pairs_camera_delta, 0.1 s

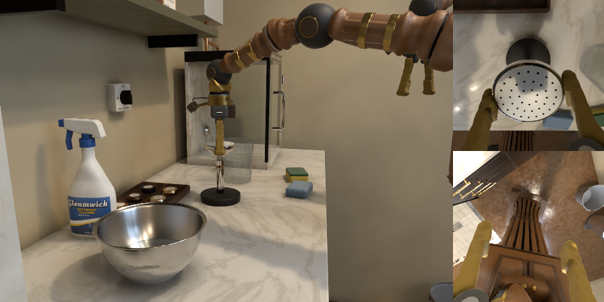R 504 -160 896, 1 98 20, 87 -11 48, 100. L -18 -12 978, 1 98 21, 0 -21 98, 93. Camera 349, 0 -98 -21

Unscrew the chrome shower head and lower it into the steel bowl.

R: position x=-1 y=+0 z=-1 rotation rx=+0.1 ry=+0.0 rz=+0.0 | L: position x=+1 y=+5 z=-4 rotation rx=-0.4 ry=-0.1 rz=-0.4 grip=-13
